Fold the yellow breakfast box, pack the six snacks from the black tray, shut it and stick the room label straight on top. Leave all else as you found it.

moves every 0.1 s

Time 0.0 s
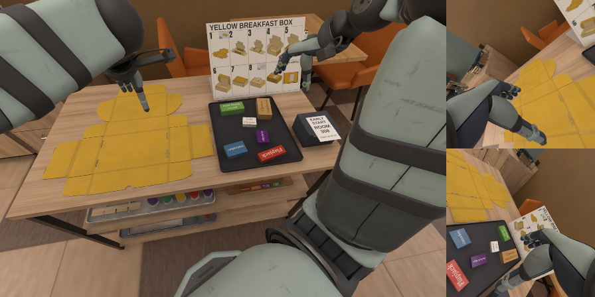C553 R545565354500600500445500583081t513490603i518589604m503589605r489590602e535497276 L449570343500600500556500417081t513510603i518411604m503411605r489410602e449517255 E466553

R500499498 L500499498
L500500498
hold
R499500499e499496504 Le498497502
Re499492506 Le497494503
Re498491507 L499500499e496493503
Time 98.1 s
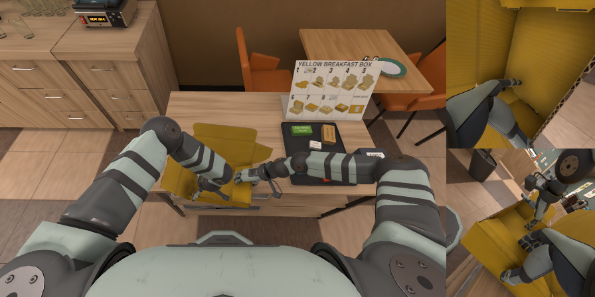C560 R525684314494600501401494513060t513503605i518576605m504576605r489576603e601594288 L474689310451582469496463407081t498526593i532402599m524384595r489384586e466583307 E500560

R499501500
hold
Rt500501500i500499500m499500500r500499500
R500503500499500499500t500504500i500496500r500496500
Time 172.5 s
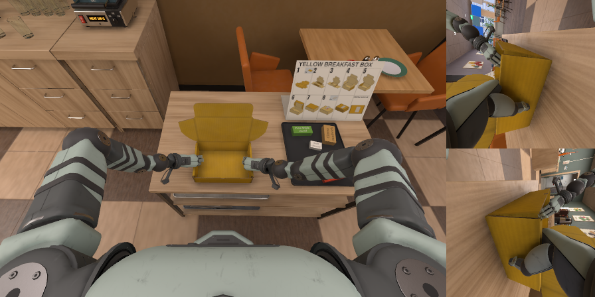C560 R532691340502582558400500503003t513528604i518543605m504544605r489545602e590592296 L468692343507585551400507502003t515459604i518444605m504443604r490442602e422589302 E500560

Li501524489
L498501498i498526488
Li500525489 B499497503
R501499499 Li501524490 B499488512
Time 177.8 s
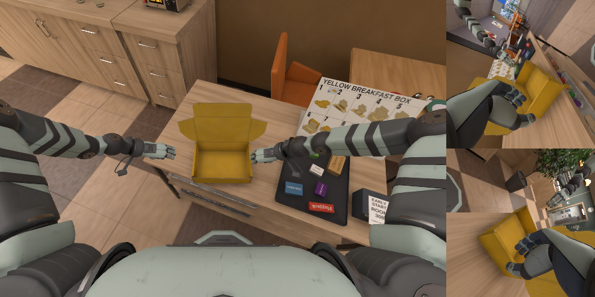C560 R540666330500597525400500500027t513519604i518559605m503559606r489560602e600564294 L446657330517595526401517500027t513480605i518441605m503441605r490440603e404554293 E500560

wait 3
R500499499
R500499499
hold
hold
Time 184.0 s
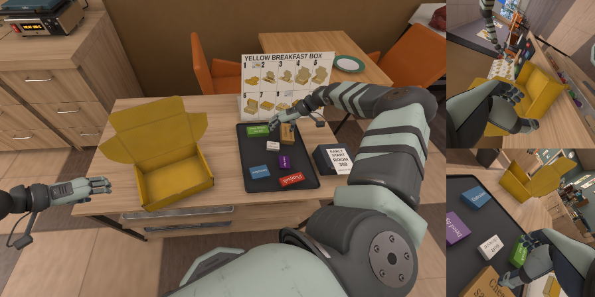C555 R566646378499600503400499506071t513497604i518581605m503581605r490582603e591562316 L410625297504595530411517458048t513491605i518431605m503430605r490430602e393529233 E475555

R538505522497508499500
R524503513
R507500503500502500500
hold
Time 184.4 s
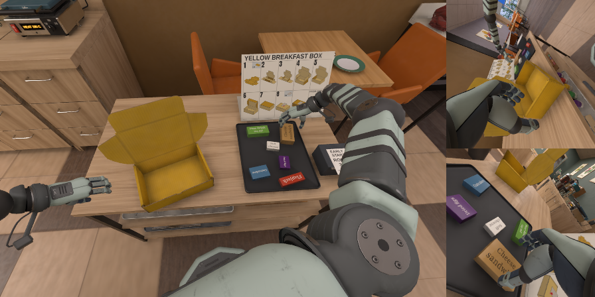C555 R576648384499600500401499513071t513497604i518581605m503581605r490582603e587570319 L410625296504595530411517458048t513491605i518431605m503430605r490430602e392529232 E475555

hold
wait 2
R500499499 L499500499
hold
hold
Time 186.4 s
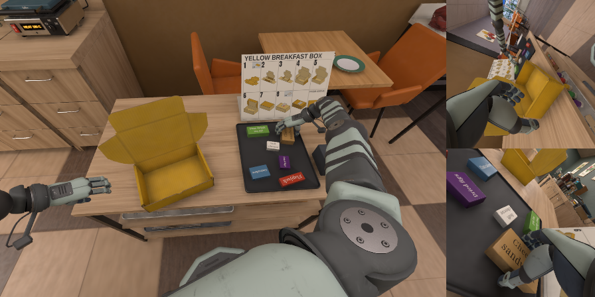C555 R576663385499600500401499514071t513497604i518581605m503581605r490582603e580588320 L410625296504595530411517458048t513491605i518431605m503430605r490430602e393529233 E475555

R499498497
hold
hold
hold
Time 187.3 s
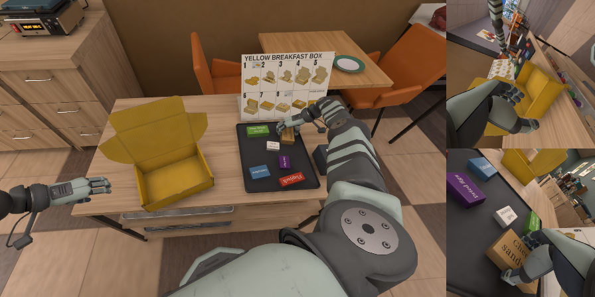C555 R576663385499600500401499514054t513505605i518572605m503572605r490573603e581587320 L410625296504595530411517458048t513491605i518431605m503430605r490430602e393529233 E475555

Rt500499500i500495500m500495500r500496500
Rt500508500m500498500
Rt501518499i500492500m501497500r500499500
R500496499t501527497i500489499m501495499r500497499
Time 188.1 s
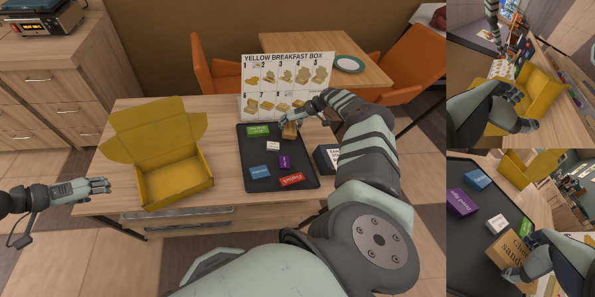C555 R575651384499600500401500513050t514507605i517570605m503571605r489571602e585575319 L410625296504595530411517458048t513491605i518431605m503430605r490430602e392529232 E475555

R477463487500497500500t500524496i500487499
R462476482500494500500
R453486480500493500500e502476496
R450491480500493500500
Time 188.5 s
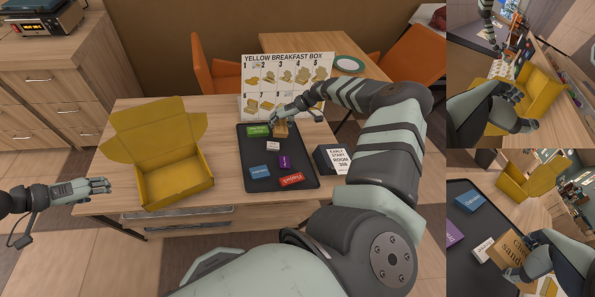C555 R559642377500600500400500505050t514507605i517570605m503571605r489571602e589559317 L410626297504595530411517458048t513491605i518431605m503430605r490430602e393529233 E475555

R452493478500492500500
R453494477500492500500
R452494477500493500500
R452494477500493500500
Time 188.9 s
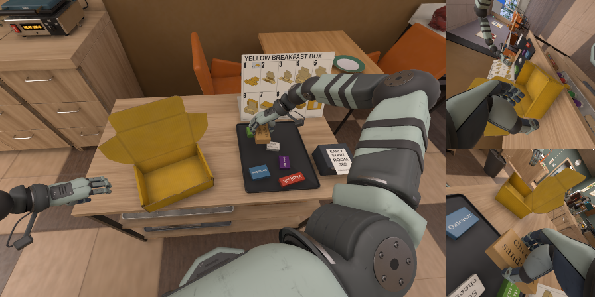C555 R538640368500600500400500494050t514507605i517571605m503571605r489571602e586553317 L410626296504595530411517458048t513491605i518431605m503430605r490430602e393529233 E475555

R453495477500493501500
R453496478500493501500e486497507
R453496477500492500500
R452496477500492500500
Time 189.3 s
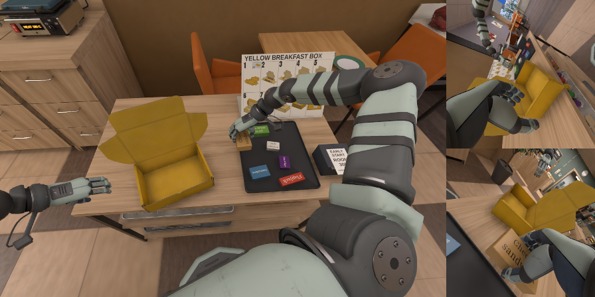C555 R517639358500600500402500482050t514507605i517571605m503571605r489571602e580550320 L410626296504595530411517458048t513491605i518431605m503430605r490430602e393529233 E475555

R452495476500493501500
R456495477500494500500t499524497
R472496485500496500500
R490498494
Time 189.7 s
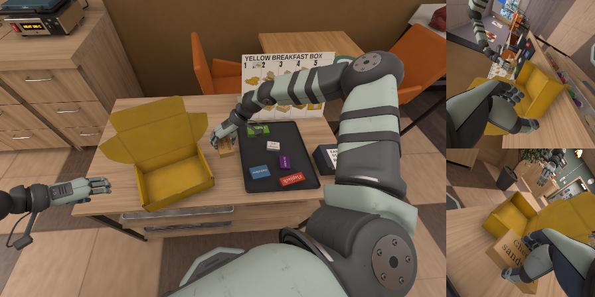C555 R502638351500600500403500475051t513507605i517570605m503571605r489571602e571548323 L410626296504595530411517458048t513491605i518431605m503430605r490430602e393529233 E475555

hold
hold
hold
hold
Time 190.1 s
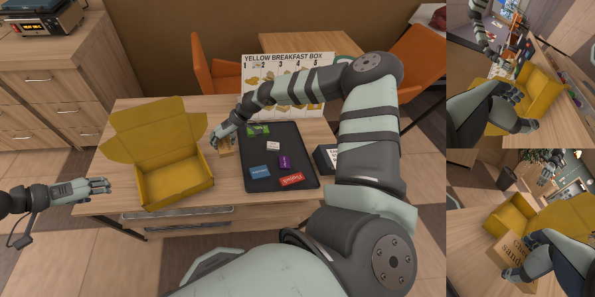C555 R502638351500600500403500475051t513507605i517570605m503571605r489571602e571548323 L410626296504595530411517458048t513491605i518431605m503430605r490430602e393529233 E475555

R501499500
hold
R501500500
hold
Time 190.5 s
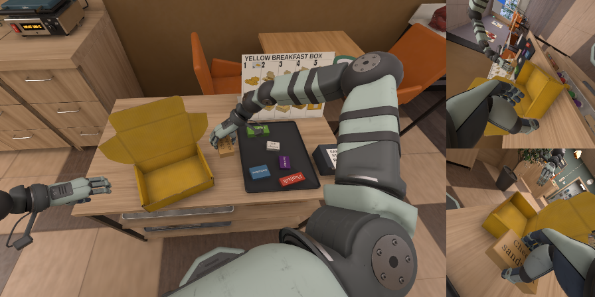C555 R503638351500600500403500475051t513507605i517570605m503571605r489571602e571548323 L410626296504595530411517458048t513491605i518431605m503430605r490430602e393529233 E475555

hold
R480497489500496500500
R459497478500493500500e473501508
R450498474501493500500
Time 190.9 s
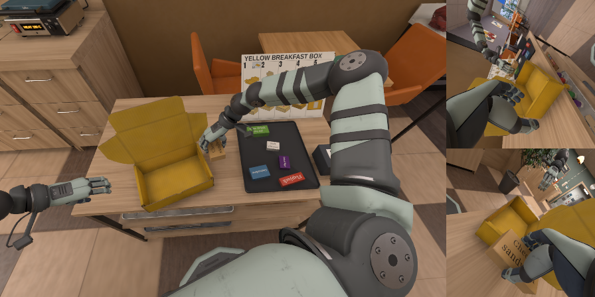C555 R491638345500600500405500469051t513507605i517570605m503570605r489571602e565548325 L410626296504595530411517458048t513491605i518431605m503430605r490430602e393529233 E475555

R450501475501493500500
R453504477500493500500
R459509480500493500500
R475522487
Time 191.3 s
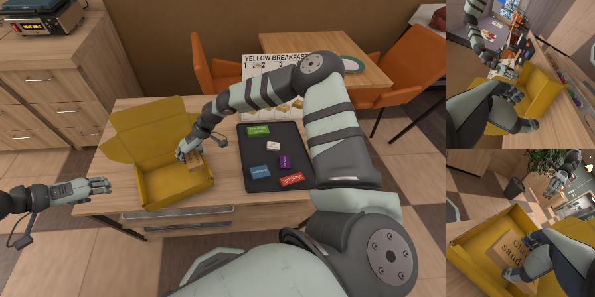C555 R472641336501600500409500459051t513507605i517570605m503571605r489571602e548550328 L410626296504595530411517458048t513491605i518431605m503430605r490430602e393529233 E475555

R490535493
R499542498500500501500
R501542500
R502533500e492527502
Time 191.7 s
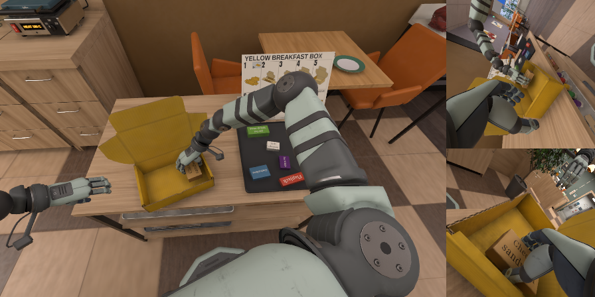C555 R471659336500600500409500459051t513507605i517570605m503570605r489571602e541561329 L410626296504595530411517458048t513491605i518431605m503430605r490430602e393529232 E475555

R501521499e496520501
R501510499
hold
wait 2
R501499500t500512499i500493500m500496500r501498500
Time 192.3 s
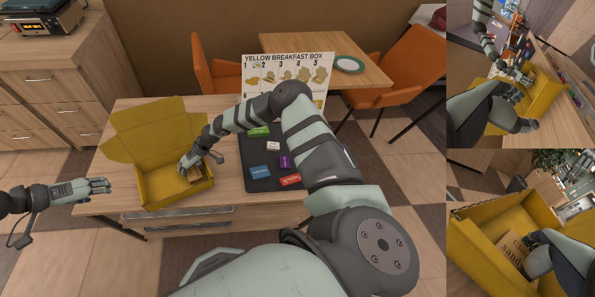C555 R471663336500600500409500459051t513507605i518570605m503571605r490571602e541567330 L410626296504595530411517458048t513491605i518431605m503430605r490430602e393529233 E475555

Rt499500500i500499500m500499500r500499500
Rt500499500i500501500m500501500r500501500
hold
Rt500501500i500501500m500501500r500502500
Rt500499500i500501500m500502500r500502500
Rt500496500i500505500m500505500r500505500
Rt500495500i500505500m500505500r500505500
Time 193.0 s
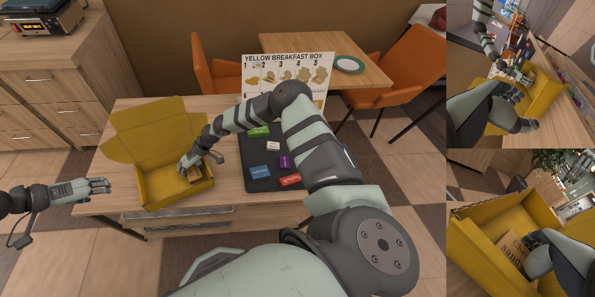C555 R471663336500600500409500459056t512504605i518572606m503573606r489573602e541567330 L410626296504595530411517458048t513491605i518431605m503430605r490430602e393529233 E475555

Rt500497500
Rt500500499
R502487500t500501500
R502466501
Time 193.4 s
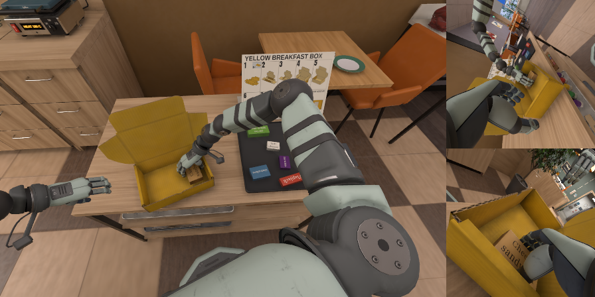C555 R471663336500600500409500459063t513501604i518577606m503577606r489577602e541565330 L410626296504595530411517458048t513491605i518431605m503430605r490430602e393529233 E475555

R503451502
R505447503500502500500
R510455506500507500500
R519471509500513500500e528485496
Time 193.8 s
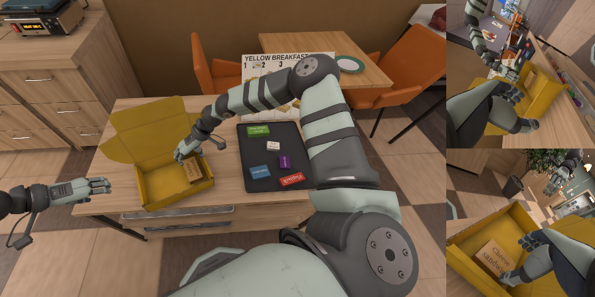C555 R473641338500600500407500463063t512501605i518577606m503577606r489577602e549550328 L410626296504595530411517458048t513491605i518431605m503430605r490430602e393529233 E475555

R525485512499517500500
R527495514499519500500
R527499515500519500500
R527500514500519500500
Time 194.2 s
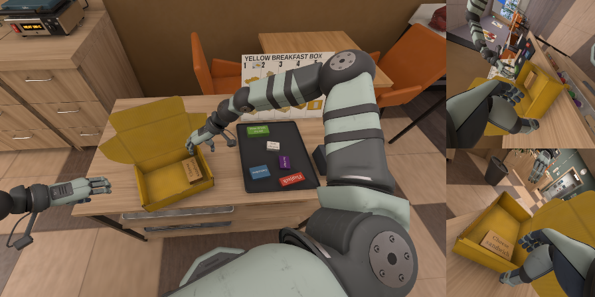C555 R484637344500600500400500490063t512501605i518577606m503577606r489577602e562549326 L410626296504595530411517458048t513491605i518431605m503430605r490430602e393529233 E475555

R527499514500519500500
R527499513500518500500
R526500514500518500500
R526502515500519499500
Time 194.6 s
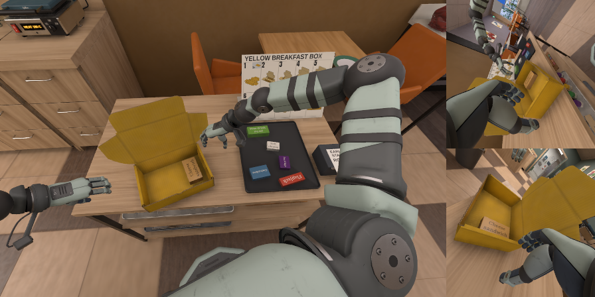C555 R495637350499600500402499519063t512501605i518577606m503577606r489577602e573549323 L410626296504595530411517458048t513491605i518431605m503430605r490430602e393529233 E475555

R525503516500519499500e519506494
R525503518501518500500
R525504519501518500500
R524503519500519500500
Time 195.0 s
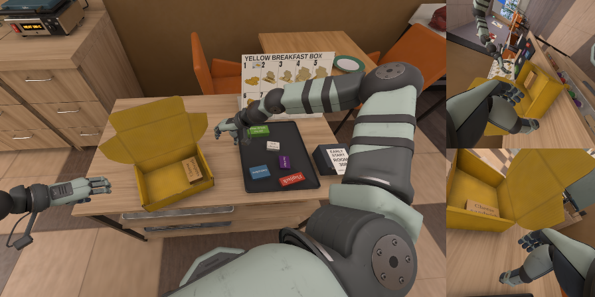C555 R505638357500600500409500542063t512501605i518577606m503577606r489577602e581552320 L410626297504595530411517458048t513491605i518431605m503430605r490430602e393529233 E475555

R524504519500519500500
R523505520500519500500
R523505520500519500500
R523506520500519500500
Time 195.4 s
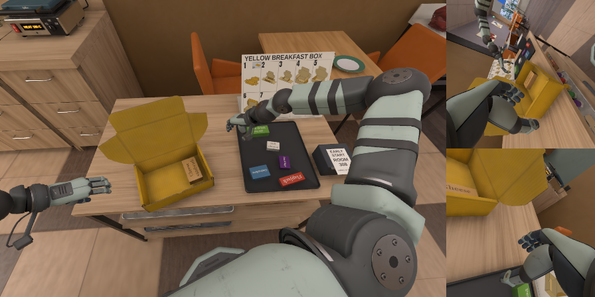C555 R516641367499600500428500569063t512501605i518577606m503577606r489577602e584553319 L410626297504595530411517458048t513491605i518431605m503430605r490430602e393529233 E475555

R524506520500518499500
R524506520501518499500
R524506520501519500500
R524506520500519500500
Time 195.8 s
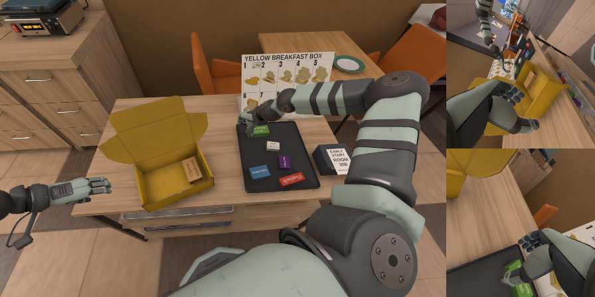C555 R527644377500600500450500587063t512501605i518577606m503577606r489577602e585555319 L410626297504595530411517458048t513491605i518431605m503430605r490430602e393529233 E475555

R523506520500519500500e497507503
R523505519501519500500
R524506518500518500500
R523505518500518500500
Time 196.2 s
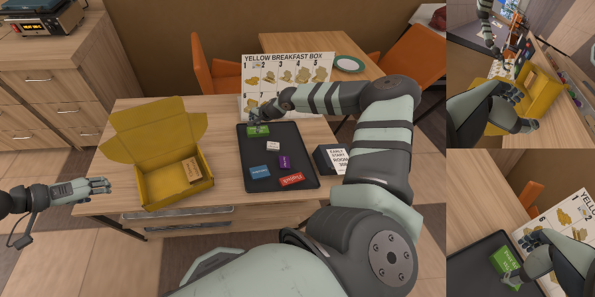C555 R537647386499600500476500597063t512501605i518577606m503577606r489577602e583558320 L410626297504595530411517458048t513491605i518431605m503430605r490430602e393529233 E475555

R517504514500514500500
R508501506500507499500
hold
R500498499501500500500
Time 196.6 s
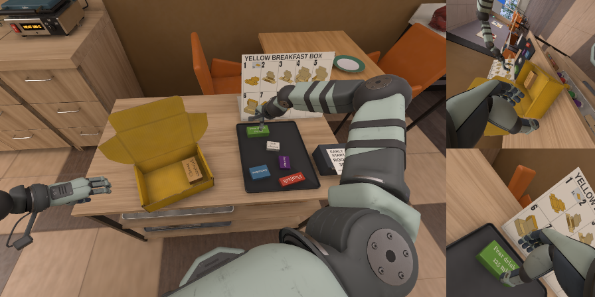C555 R541648389500600500490500599063t512501605i518577606m503577606r489577602e581558321 L410626296504595530411517458048t513491605i518431605m503430605r490430602e393529232 E475555

hold
hold
R500517498
R499534497
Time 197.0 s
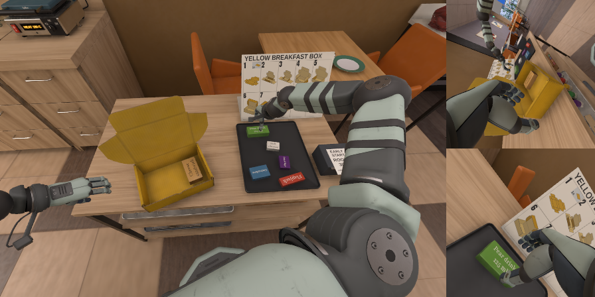C555 R541651390500600500489500599063t512501605i518577606m503577606r489577602e581560322 L410626297504595530411517458048t513491605i518431605m503430605r490430602e393529233 E475555

R500537498
R500528499
R501515498
hold
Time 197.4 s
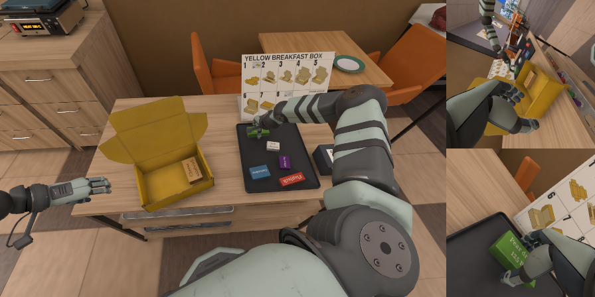C555 R541663389500600500489500599063t512501605i518577606m503577606r489577602e577566324 L410626296504595530411517458048t513491605i518431605m503430605r490430602e393529232 E475555

hold
hold
R500499500
hold
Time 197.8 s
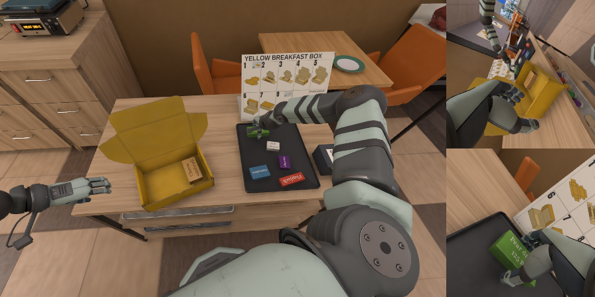C555 R542663389500600500489500599063t512501605i518577606m503577606r489577602e577566324 L410626296504595530411517458048t513491605i518431605m503430605r490430602e393529233 E475555

Rt500502500i500497500m500497500r500497500
Rt500506500i500494500m500493500r500493500
Rt500509500i500491500m500490500r500490500
Rt500510500i500490500m500489500r500489500
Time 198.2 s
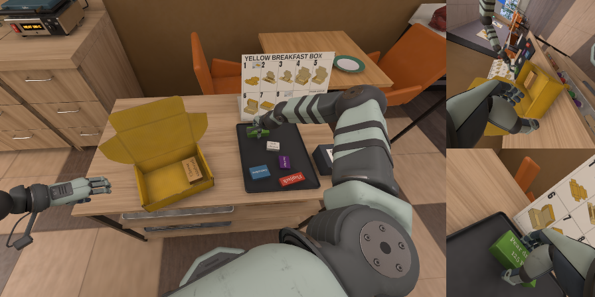C555 R541663389500600500489500599052t513506605i518571606m503571606r489571602e577566324 L410626296504595530411517458048t513491605i518431605m503430605r490430602e393529233 E475555

Rt500510500i500496500m500495500r500495500
Rt500503500i500495500m500495500r500496500
Rt500503499i500497499m500498499r500499500
Rt501512498i500492499m500496499r500498500
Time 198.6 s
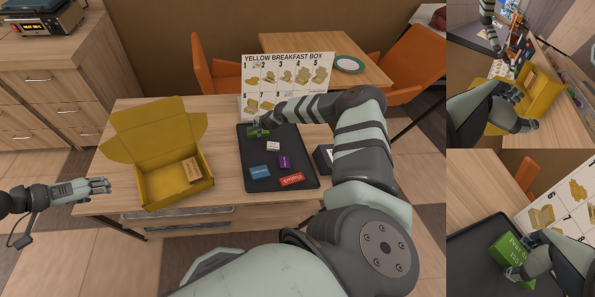C555 R541663389500600500489500599043t513510605i518565605m503565605r489565602e577566324 L410626296504595530411517458048t513491605i518431605m503430605r490430602e393529233 E475555

Rt501522496i500489498m500494498r500497499
Rt501523495i500489498
R500491500t501524495i500486498m500491498r500497499
R500478501
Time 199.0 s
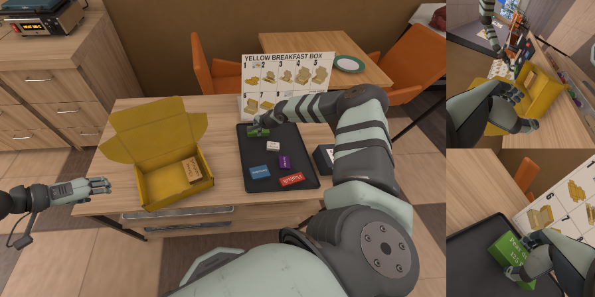C555 R541661389500600500489500599041t513512604i518565605m503565605r489565602e577565324 L410626296504595530411517458048t513491605i518431605m503430605r490430602e393529232 E475555

R498465499500498500500e510484494
R494455495500495500500i499486497m501492498e514481491
R490458489500490500500e513482491
R486472484500485500500
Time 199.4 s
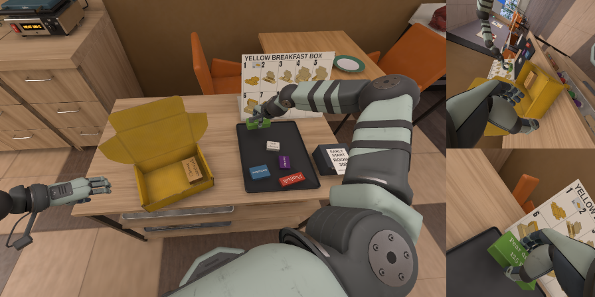C555 R538644387500600500478500598040t513511604i517564605m503564605r489565602e583557320 L410625296504595530411517458048t513491605i518431605m503430605r490430602e393529233 E475555

R482485481500482500500
R481493481500481500500
R481496481500481500500
R480496481500481500500
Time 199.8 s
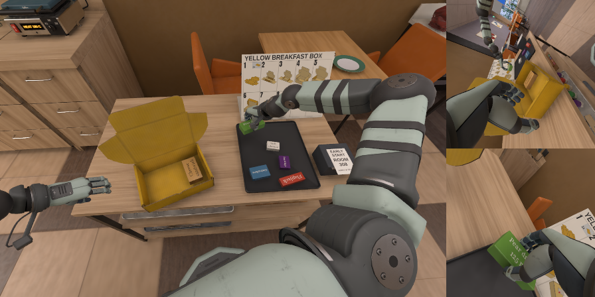C555 R530642379500600500452500587040t513511604i517564605m503564605r489564602e587555317 L410625296504595530411517458048t513491605i518431605m503430605r490430602e393529232 E475555

R479496481500481500500
R480497481500481500500
R481497482500481500500
R481496483500481500500
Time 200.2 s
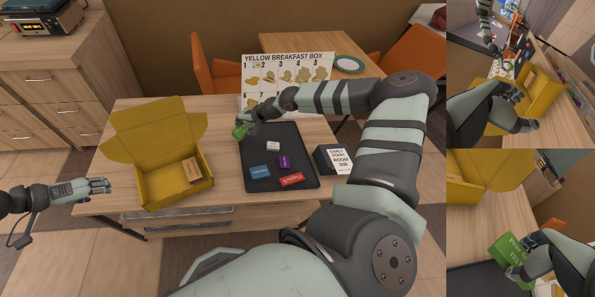C555 R521641371500600500429500570040t513511604i517564605m503564605r489564602e586554318 L410625296504595530411517458048t513491605i518431605m503430605r490430602e393529233 E475555

R480496483500481500500
R480496482500481500500
R481496482500481500500
R481495481500481500500
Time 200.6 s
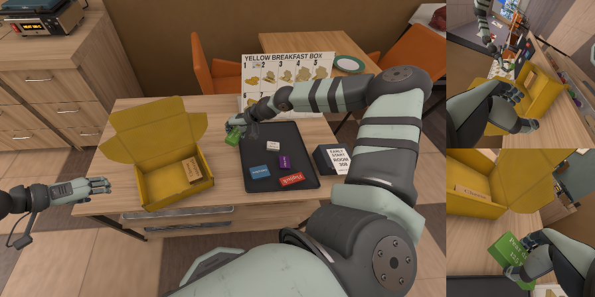C555 R513639364500600500411500546040t513511604i517564605m503564605r489564602e583552319 L410626296504595530411517458048t513491605i518431605m503430605r490430602e393529233 E475555

R481495481500481500500e490499505
R481495482499481500500t500524495
R481496482499481500500
R480497482500482500500
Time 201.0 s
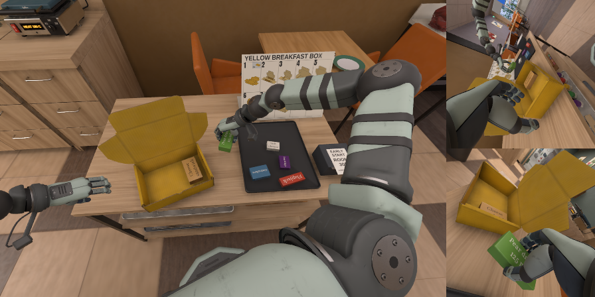C555 R504638356500600500402500519040t513511604i517564605m503564605r489565602e579551321 L410625296504595530411517458048t513491605i518431605m503430605r490430602e393529233 E475555

R485498485500486501500
R493498492500493501500
hold
R501499499500500500500
